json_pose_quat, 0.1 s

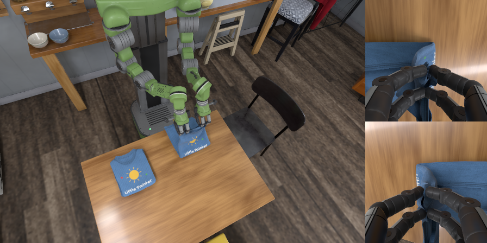R 588 -55 174, 31 0 -95, -95 -1 -31, 0, tips 19 -9 145, 18 6 143, -18 8 144, -18 -7 144. L 587 75 176, 31 0 -95, 95 1 31, 0, tips 19 10 145, 18 -6 143, -18 -6 144, -18 4 143. Base. Camera 1042 -340 1205, -43 26 -86, 43 90 6
{"right": {"position": [0.588, -0.055, 0.174], "rotation": [0.113, -0.700, 0.696, -0.111], "gripper": 0.000, "thumb": [0.019, -0.009, 0.145], "index": [0.018, 0.006, 0.143], "middle": [-0.018, 0.008, 0.144], "ring": [-0.018, -0.007, 0.144]}, "left": {"position": [0.587, 0.075, 0.176], "rotation": [0.112, 0.695, 0.701, 0.113], "gripper": 0.000, "thumb": [0.019, 0.010, 0.145], "index": [0.018, -0.006, 0.143], "middle": [-0.018, -0.006, 0.144], "ring": [-0.018, 0.004, 0.143]}, "base": [0.000, 0.000, 0.000]}

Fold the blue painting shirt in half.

{"right": {"position": [0.586, -0.054, 0.188], "rotation": [0.122, -0.699, 0.695, -0.120], "thumb": [0.019, 0.013, 0.132], "index": [0.018, -0.022, 0.125], "middle": [-0.018, -0.022, 0.125], "ring": [-0.018, 0.022, 0.125]}, "left": {"position": [0.584, 0.075, 0.190], "rotation": [0.121, 0.693, 0.700, 0.123], "thumb": [0.018, -0.014, 0.132], "index": [0.018, 0.023, 0.125], "middle": [-0.018, 0.023, 0.125], "ring": [-0.018, -0.024, 0.124]}}
